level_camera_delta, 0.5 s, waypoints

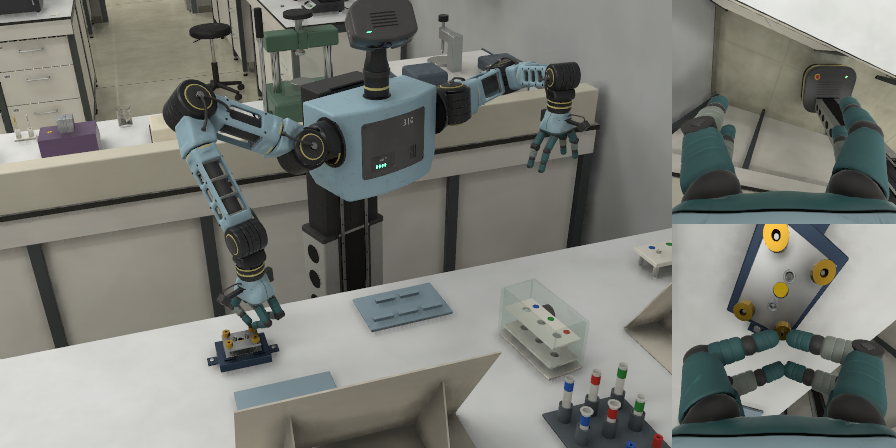R -204 939 1271, 2 100 2, -74 0 67, 5, tips 19 -12 108, 19 10 108, -19 7 108, -19 -6 108. L 535 777 1733, 0 100 0, -81 0 -59, 112, tips 19 66 131, 19 -66 131, -19 -66 131, -19 66 131. Base. Camera 988, -2 48 88, 100 4 0

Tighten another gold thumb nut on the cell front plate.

R504500496500536500495t500505498i500494497m500495497r500505497 L500500500500500500500 B500500500
